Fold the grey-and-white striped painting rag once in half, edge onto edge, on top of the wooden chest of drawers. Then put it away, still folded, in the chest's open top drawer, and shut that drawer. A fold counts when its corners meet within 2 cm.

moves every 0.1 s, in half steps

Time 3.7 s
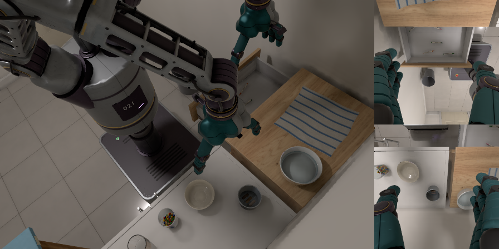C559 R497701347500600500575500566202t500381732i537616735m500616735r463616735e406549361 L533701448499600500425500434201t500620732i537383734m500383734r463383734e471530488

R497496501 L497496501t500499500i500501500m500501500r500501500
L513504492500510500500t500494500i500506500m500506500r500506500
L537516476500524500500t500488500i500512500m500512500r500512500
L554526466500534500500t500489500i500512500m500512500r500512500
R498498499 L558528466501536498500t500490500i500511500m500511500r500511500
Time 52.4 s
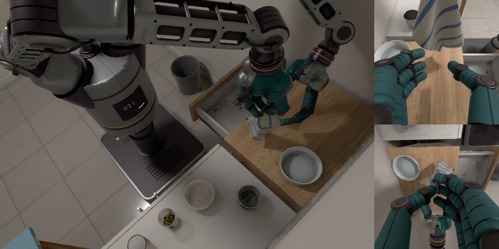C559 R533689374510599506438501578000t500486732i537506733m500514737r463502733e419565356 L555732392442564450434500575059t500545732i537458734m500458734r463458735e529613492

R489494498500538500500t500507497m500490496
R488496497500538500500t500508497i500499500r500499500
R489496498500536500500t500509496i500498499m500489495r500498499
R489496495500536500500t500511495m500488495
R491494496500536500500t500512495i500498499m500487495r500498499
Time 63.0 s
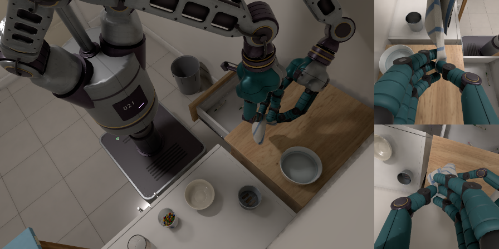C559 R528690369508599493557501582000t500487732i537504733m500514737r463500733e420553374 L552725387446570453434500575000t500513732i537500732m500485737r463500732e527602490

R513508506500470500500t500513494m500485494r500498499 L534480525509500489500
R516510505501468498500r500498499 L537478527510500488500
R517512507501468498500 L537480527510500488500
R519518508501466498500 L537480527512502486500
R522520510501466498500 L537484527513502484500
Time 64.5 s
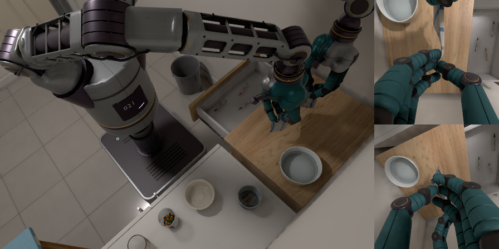C559 R552713381508600503464500593000t500487731i537502732m500514737r463498732e439586367 L587720410481597484434500575000t500512732i537500732m500485737r463500732e520582479

R533528522499472497500 L531502523514500483500
R533528519501472496500 L529502521514500483500
R529524521501474496500 L524502518513500484500
R527520518499478497500 L522502517513500487500
R526514519499480497500 L521502516513500487500
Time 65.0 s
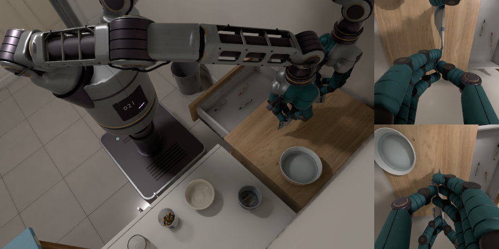C559 R562721387507600506439499579000t500487731i537502732m500514737r463498732e447601372 L597722417496600496434500575000t500512732i537500732m500485737r463500732e519579474

R521510516499482497500 L518502512510500488500
R509504508 L509498508
hold
Rt500510496i500501500m500486495r500501501
R496496499499500497500t500506497i500503501m500488496r500503501
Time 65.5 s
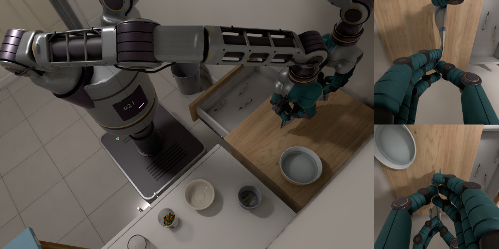C559 R564723388507600507435500576000t500487731i537503732m500514737r463498732e449606375 L599722418500600500434500575000t500512732i537500732m500485737r463500732e518577471

Rt500505498m500489496r500504501
Rr500503501
hold
hold
hold
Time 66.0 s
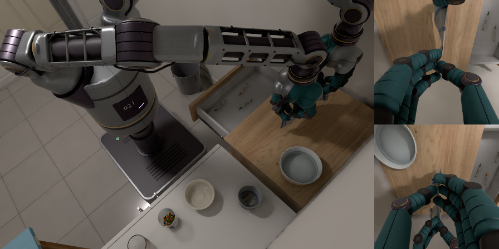C559 R564723388508599506434500576000t500487732i537505733m500514737r463501733e449606375 L599723418500600500434500575000t500512732i537500732m500485737r463500732e518577471

hold
hold
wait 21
R499506497500498500500 L499506497
R502518494 L501518496
R499530497t500506497 L498530499
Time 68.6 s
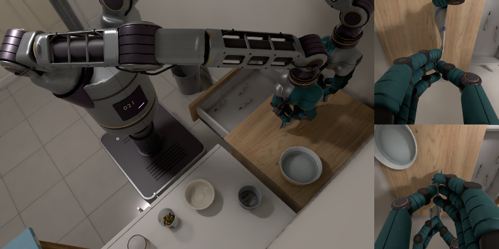C559 R565726388507600507434500575000t500487732i537505733m500514737r463501733e450608375 L600726417499600500434500575000t500512732i537500732m500485737r463500732e519579471

R492534504t500506498 L494536506
R482536517t500507497m500488496 L485536516
R474534526t500508497i500499500r500499500 L475534524
R469534530t500510496m500487495r500498499 L470532528
R469532530t500511495i500498499 L470532531
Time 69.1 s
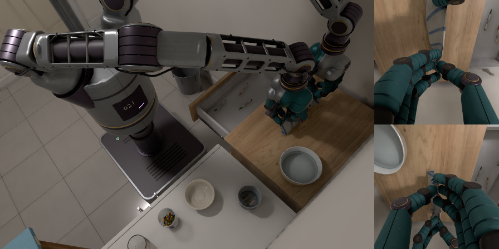C559 R561736392508600506434500575000t500487732i537504733m500514737r463501733e450608374 L596736422500600500434500575000t500512732i537500732m500485737r463500732e520581472

R470534531t500512495i500498499m500486494r500498499 L469534532
R469534532t500513494i500498499r500498499 L471534533
R469534532 L472534532e507516519
R470532531m500485494 L470532531e507516519
R470532531 L467532531
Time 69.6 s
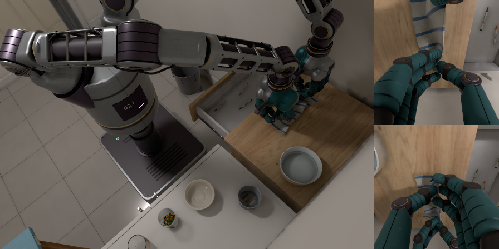C559 R553747401508600506434501575000t500487731i537502732m500515737r463498732e449607374 L588747431500600500434500575000t500512732i537500732m500485737r463500731e520582477

R470530531 L471530529
R471526529 L474528528
R475522524 L475524527
R477514521 L479518522
R482510517t500510496m500486495r500501501 L482512517
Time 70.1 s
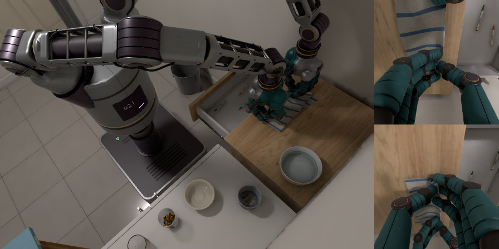C559 R547755408508599506434501575000t500487731i537502732m500515737r463498732e450606376 L582755438500600500434500575000t500512732i537500732m500485737r463500731e521583480

R489502510t500511495 L489504510
R493498503t500508497i500502501m500487495r500502501
Rt500505498i500503501m500489496r500503501
hold
hold
R497496501
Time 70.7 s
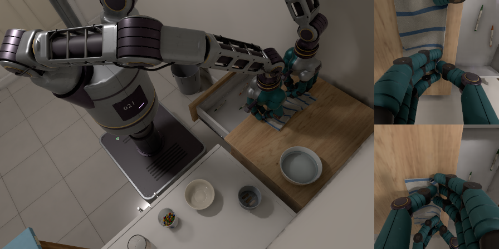C559 R546755409508599507434500575000t500487732i537505733m500515737r463501733e450606376 L581756439500600500434500575000t500512732i537500732m500485737r463500731e521583480

hold
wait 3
R503486492 L502486494
R509474487 L509476487
R515466481t500506498 L515470481
R516466479t500505498 L516468479
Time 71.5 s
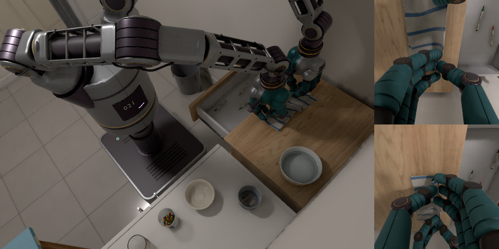C559 R548751407508599507434500575000t500487732i537505733m500515737r463501733e449605375 L583753437500600500434500575000t500512732i537500732m500485737r463500731e520582479

R517464478 L518466476
R519458474 L519462474
R521454471 L523458472
R523450469 L524456470
R525450469t500506497 L525454469
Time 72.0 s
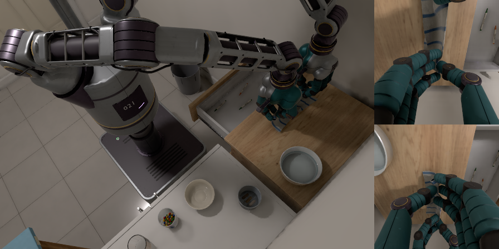C559 R555739399507599507434500575000t500487732i537505733m500515737r463501733e448604374 L590742429499600500434500575000t500512732i537500732m500485737r463500731e520580476

R528450465t500507497i500499500m500488496r500499500 L528454465
R530454462499502497500t500509496m500487495 L531458460
R532460459499502494500t500510496i500498499r500498499 L533462457
R533464457497500493500t500511495i500498499m500486495r500498499 L535466458e512530474
R535464458498500492500t500512495i500497499r500498499 L536466456e513534473
